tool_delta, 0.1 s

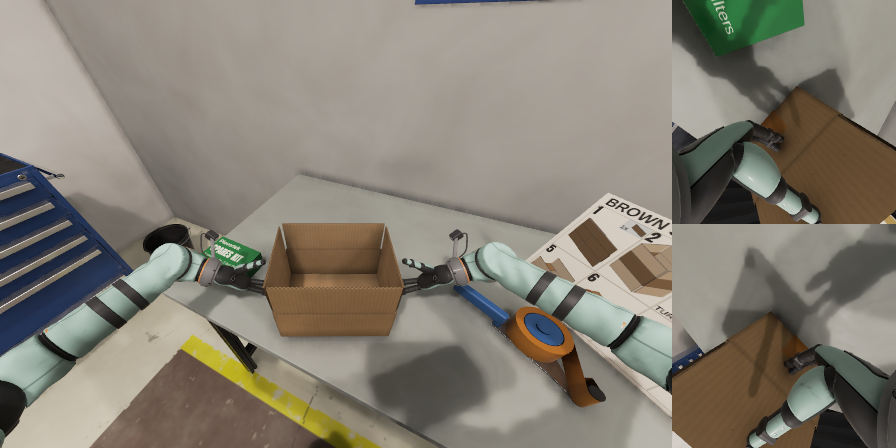R 150 445 327, -98 -19 0, -19 98 0, 81, tips 13 -10 103, 17 88 105, 3 86 105. L -159 446 325, 98 -18 0, -18 -98 0, 81, tips 13 10 103, 18 -89 104, 3 -84 106. Base. Head 0 33. Camera 566, 0 65 76, 100 0 0

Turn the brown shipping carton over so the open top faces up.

R499501504502500500500t500500500i501502500m500511499 L499501505497500500500t500500501i500500499m499488499 B500500500 E501500
